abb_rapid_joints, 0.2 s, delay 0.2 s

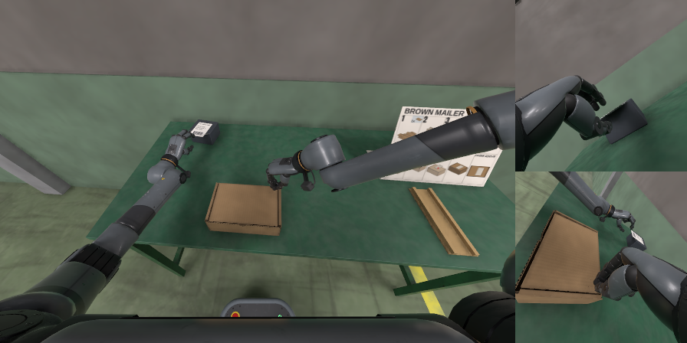R joints 114 65 -137 128 40 -8 59, 479 -66 119, 0 0 -100, 50 87 0, 0, tips 16 43 123, 24 51 125, 6 48 123, -14 43 56. L joints 23 35 -24 69 46 17 -5, 764 311 83, 85 -17 -50, -49 10 -87, 34, tips 17 -22 123, 26 -72 125, 6 -72 125, -13 -40 67. Torso joints 695. Base. Head 0 49. Camera 128 0 597, 66 0 -75, 0 -100 0
T_ROB_R: MoveAbsJ [113.7,65.3,-137.0,127.9,40.2,-7.9,59.3], vmax, fine, tool0;
T_ROB_R: g_MoveTo 0.0;
T_ROB_R: Set_thumb [16.4,43.3,122.6];
T_ROB_R: Set_index [23.8,51.3,124.6];
T_ROB_R: Set_middle [5.6,47.9,123.0];
T_ROB_R: Set_ring [-13.6,42.8,56.3];
T_ROB_L: MoveAbsJ [22.7,34.5,-24.5,68.8,46.3,16.8,-5.1], vmax, fine, tool0;
T_ROB_L: g_MoveTo 33.9;
T_ROB_L: Set_thumb [17.1,-21.6,123.3];
T_ROB_L: Set_index [25.8,-72.1,124.7];
T_ROB_L: Set_middle [5.6,-71.9,125.1];
T_ROB_L: Set_ring [-13.1,-40.1,66.9];
Set_torso [694.9];
Set_base [0.0,0.0,0.0];
Set_head [-0.1,48.8];

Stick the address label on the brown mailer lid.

T_ROB_R: MoveAbsJ [113.6,65.2,-137.0,127.8,40.2,-7.9,59.3], vmax, fine, tool0;
T_ROB_R: g_MoveTo 0.1;
T_ROB_R: Set_thumb [20.5,65.8,112.0];
T_ROB_R: Set_index [22.8,38.2,118.7];
T_ROB_R: Set_middle [5.6,39.8,118.3];
T_ROB_R: Set_ring [-13.4,42.3,56.7];
T_ROB_L: MoveAbsJ [26.7,40.9,-34.1,69.0,63.9,20.7,-13.4], vmax, fine, tool0;
T_ROB_L: g_MoveTo 34.3;
T_ROB_L: Set_thumb [16.6,-21.1,123.4];
T_ROB_L: Set_index [25.7,-72.7,124.4];
T_ROB_L: Set_ring [-13.1,-40.1,67.2];
Set_head [-0.3,48.9];
